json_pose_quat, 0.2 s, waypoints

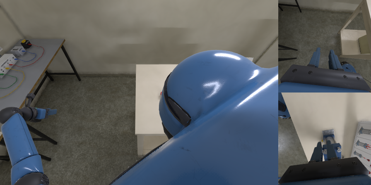R 57 -749 169, 0 0 -100, 70 -71 0, 18. L 723 9 207, 31 -48 -82, -84 -54 0, 30. Base. Head -48 52. Camera 81 -56 876, 41 -46 -79, -74 -67 0
{"right": {"position": [0.057, -0.749, 0.169], "rotation": [0.001, 0.925, 0.380, 0.000], "gripper": 0.018}, "left": {"position": [0.723, 0.009, 0.207], "rotation": [0.144, 0.838, -0.456, 0.262], "gripper": 0.030}, "base": [0.000, 0.000, 0.000], "head": [-0.839, 0.908]}

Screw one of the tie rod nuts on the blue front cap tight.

{"right": {"position": [0.044, -0.743, 0.169], "rotation": [0.001, 0.800, 0.599, 0.000]}, "left": {"position": [0.722, 0.010, 0.207]}, "head": [-0.837, 0.908]}
